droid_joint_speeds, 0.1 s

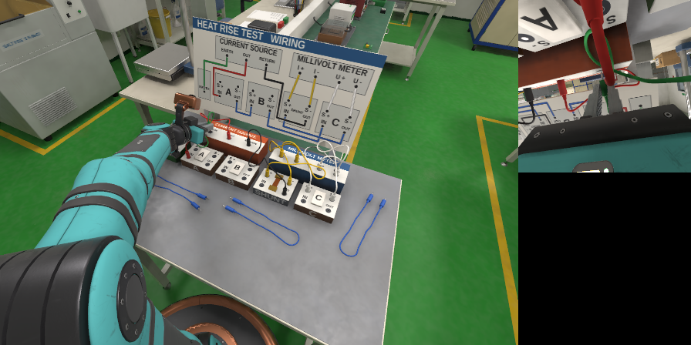R joints -25 -3 123 -88 39 109, 720 156 910, 87 -28 -41, 31 95 0, 12. Camera 67 -167 1484, 64 13 -76, 21 -98 2

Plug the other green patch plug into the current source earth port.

[0.01, 0.02, -0.01, -0.02, -0.01, 0.02, 1.00]
